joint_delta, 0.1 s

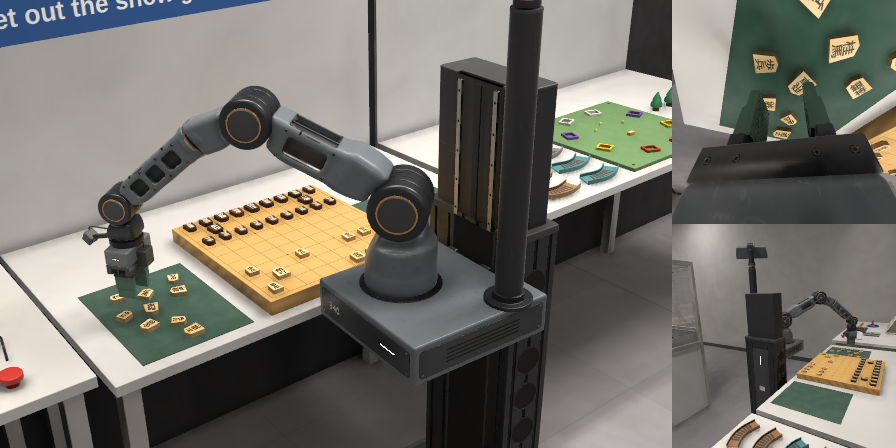R joints 45 55 76 -1 50 6, 451 -395 72, -1 0 -100, -77 -63 1, 41. Torso joints 495. Base. Camera 946 1176 968, -48 -76 -44, -84 55 -3

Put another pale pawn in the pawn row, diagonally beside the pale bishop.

R488559429505510602500
